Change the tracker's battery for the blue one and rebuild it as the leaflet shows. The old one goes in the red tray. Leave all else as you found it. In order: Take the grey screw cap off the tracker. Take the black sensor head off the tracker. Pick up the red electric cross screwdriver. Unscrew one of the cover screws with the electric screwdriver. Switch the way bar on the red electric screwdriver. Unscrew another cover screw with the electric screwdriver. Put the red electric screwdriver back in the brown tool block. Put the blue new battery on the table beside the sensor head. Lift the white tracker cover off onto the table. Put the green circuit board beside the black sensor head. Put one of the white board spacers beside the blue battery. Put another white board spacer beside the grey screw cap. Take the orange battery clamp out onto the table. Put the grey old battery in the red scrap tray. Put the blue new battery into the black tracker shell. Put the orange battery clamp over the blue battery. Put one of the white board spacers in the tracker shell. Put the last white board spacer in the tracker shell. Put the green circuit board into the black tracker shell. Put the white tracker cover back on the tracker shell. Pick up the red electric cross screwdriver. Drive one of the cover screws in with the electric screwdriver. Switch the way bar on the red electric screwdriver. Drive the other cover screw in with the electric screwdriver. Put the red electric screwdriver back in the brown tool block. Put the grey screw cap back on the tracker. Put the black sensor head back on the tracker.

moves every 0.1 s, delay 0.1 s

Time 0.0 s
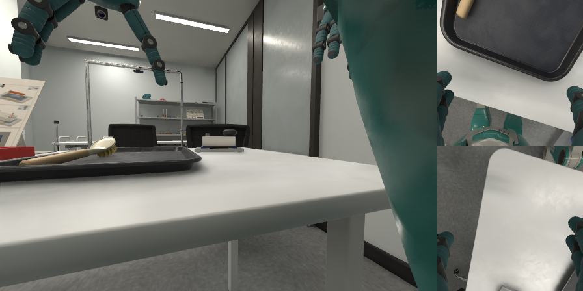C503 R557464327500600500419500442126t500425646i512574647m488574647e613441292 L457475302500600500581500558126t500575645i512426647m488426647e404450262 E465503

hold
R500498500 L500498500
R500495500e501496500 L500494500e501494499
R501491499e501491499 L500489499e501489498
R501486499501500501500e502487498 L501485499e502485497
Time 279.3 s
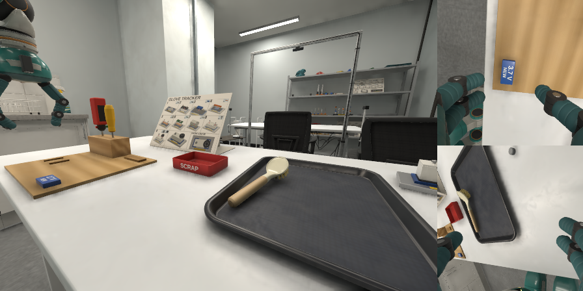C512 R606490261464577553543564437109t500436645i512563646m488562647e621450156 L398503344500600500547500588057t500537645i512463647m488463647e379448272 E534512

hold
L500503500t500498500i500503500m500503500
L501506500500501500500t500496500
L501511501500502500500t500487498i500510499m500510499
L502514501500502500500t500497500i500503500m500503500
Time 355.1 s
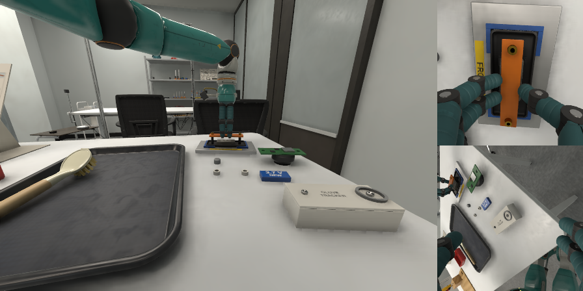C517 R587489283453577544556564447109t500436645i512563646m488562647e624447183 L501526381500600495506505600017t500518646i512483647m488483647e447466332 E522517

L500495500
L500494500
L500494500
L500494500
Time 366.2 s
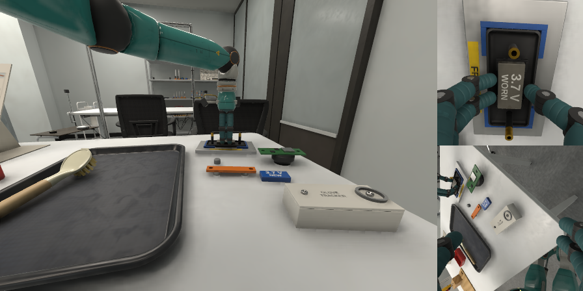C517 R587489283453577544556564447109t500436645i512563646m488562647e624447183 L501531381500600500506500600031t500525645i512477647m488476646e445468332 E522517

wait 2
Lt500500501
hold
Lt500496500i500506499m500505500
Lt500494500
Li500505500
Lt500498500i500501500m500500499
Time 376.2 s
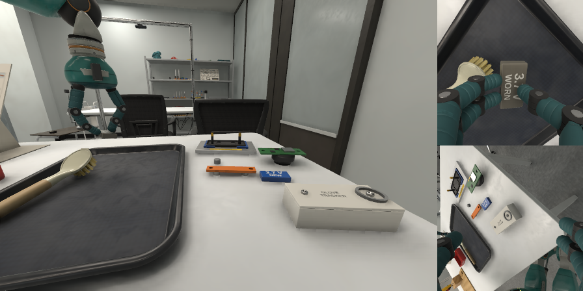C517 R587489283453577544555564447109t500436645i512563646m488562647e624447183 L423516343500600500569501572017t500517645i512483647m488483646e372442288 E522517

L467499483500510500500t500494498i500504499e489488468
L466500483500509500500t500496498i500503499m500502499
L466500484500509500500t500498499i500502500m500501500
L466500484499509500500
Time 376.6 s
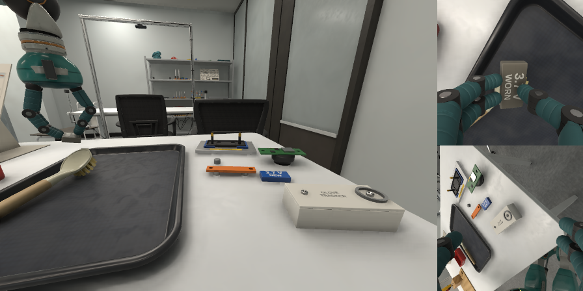C517 R587489283453577544555564447109t500436645i512563646m488562647e624447183 L408516336500600500579500562017t500517645i512483647m488483646e368436274 E522517

L468500485499509500500t500499499i500501499
L467501485500509500500t500499500m500501500
L467501485500509500500i500501499e497495474
L467500485500510500500t500497499i500503499m500502499
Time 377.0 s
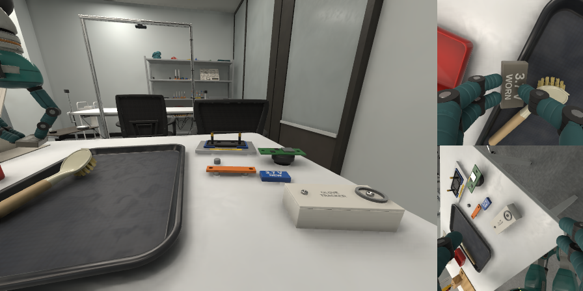C517 R587489283453577544555564447109t500436645i512563646m488562647e624447183 L394516330500600500586500550017t500518645i512483646m488483646e367433263 E522517

L467500485500510500500t500496499
L467501484500509501500t500497499
L468502484500509501500
L468503485500510500500m500501500e499502481
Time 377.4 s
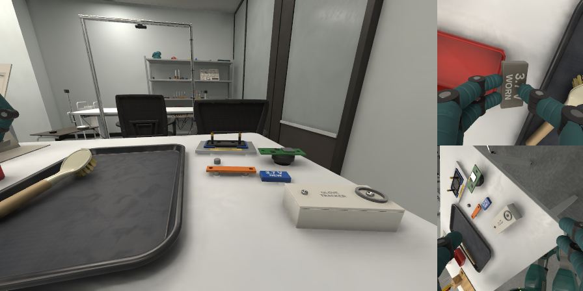C517 R587489283453577544555564447109t500436645i512563646m488562647e624447183 L380517323500600500593500537017t500517645i512484646m488483646e367431253 E522517

L471506488500509500500
L474510490500508500500t500498499
L480513494500507500500
L486513498500506501500i500502500
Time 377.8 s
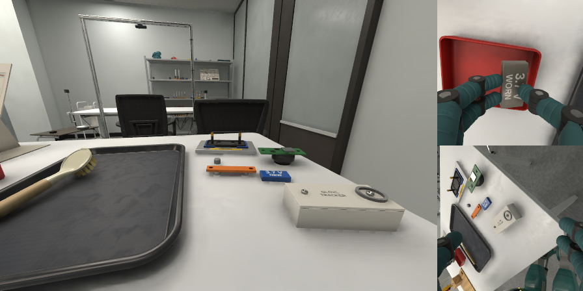C517 R587489283453577544555564447109t500436645i512563646m488562647e624447183 L367520318500600500597500525017t500517645i512484646m488483646e366432249 E522517

L491510499500504501500
L494506500500502500500t500497499
L498503500500501500500
L500501500i500502499
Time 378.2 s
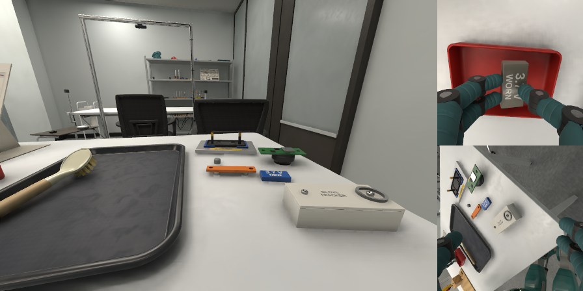C517 R587489282453577544555564447109t500436645i512563646m488562647e624447183 L364523318500600500598500520017t500518645i512484647m488483646e366433250 E522517

Lt500498500m500501500
hold
L500500500t500499500i500501500
L500502500m500499500
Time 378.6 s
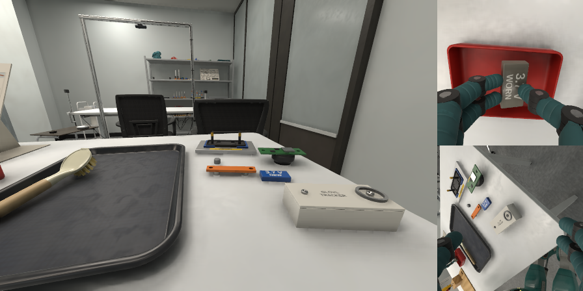C517 R587489283453577544556564447109t500436645i512563646m488562647e624447183 L364524318500600500598500520017t500518645i512484646m488483646e366433250 E522517

L499505500
L499510500
L500513500t500500499i500501500
L500512499t500501500i500499500
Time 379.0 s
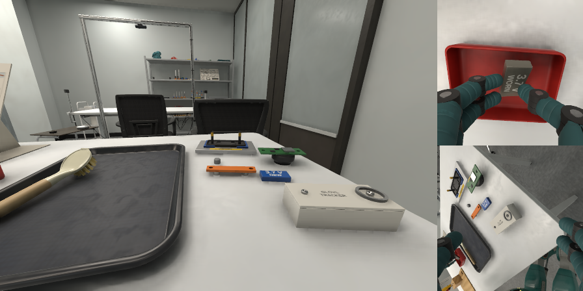C517 R587489283453577544556564447109t500436645i512563646m488562647e624447183 L363527318500600500598500520017t500517645i512484647m488482646e366433252 E522517

L500511499
L500497501
Li500499500
L500496500
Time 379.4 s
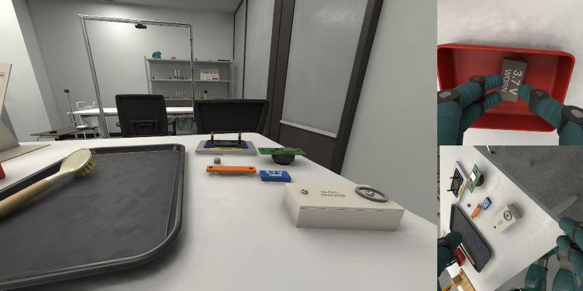C517 R587489283453577544556564447109t500436645i512563646m488562647e624447183 L363528318500600500598500520018t500518645i512483647m488482646e366433252 E522517

hold
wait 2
L500501500
L500502500
L501503500
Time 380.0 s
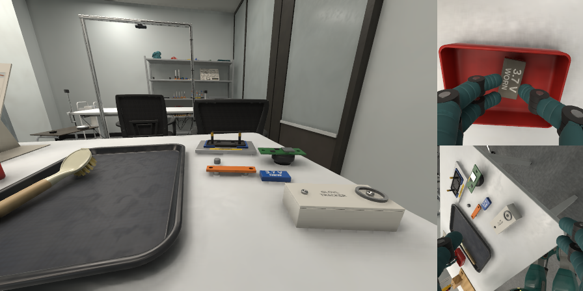C517 R587489283453577544556564447109t500436645i512563646m488562647e624447183 L364528318500600500598500520018t500518645i512483647m488482646e366433253 E522517

hold
L500502500
L499502500
L499502500
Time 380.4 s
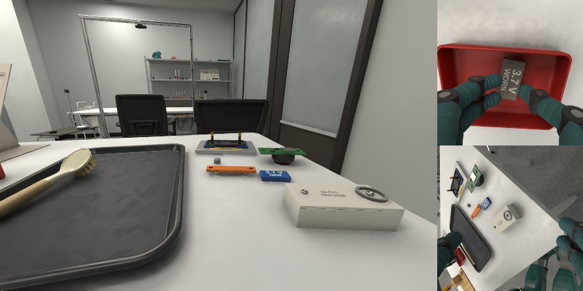C517 R587489283453577544556564447109t500436645i512563646m488562647e624447183 L364529318500600500598500520018t500518645i512483647m488482646e366433253 E522517

L500502500
L500503500
hold
L500502500
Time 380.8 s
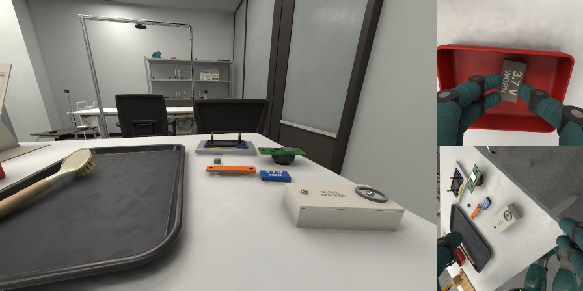C517 R587489283453577544556564447109t500436645i512563646m488562647e624447183 L364530318500600500598500520018t500518645i512483647m488482646e366434254 E522517

L500502500
hold
hold
L500495500
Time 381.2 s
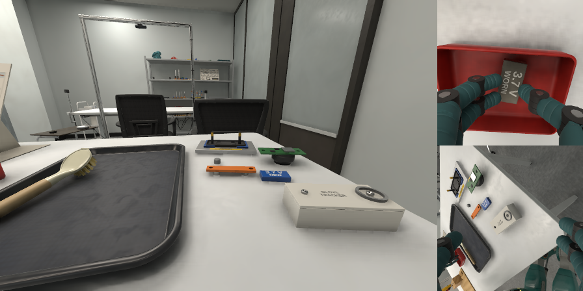C517 R587489283453577544556564447109t500436645i512563646m488562647e624447183 L364531318500600500598500520018t500518645i512483647m488482646e366434254 E522517

L500488500
L502480500500499500500
L506474500500498500500e501497489
L517475501500496500500
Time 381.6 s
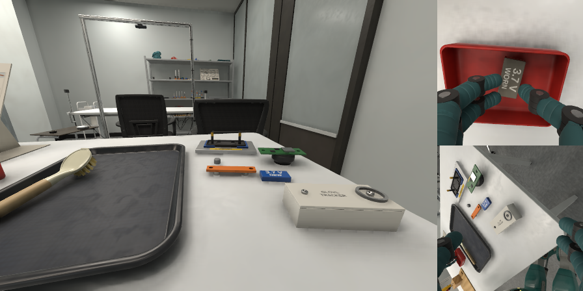C517 R587489283453577544556564447109t500436645i512563646m488562647e624447183 L364525318499600500598501521018t500518645i512483647m488482646e366432250 E522517

L527480504500494500500
L535486505500492499500
L540490505500491499500
L542493505500490500500e501499510
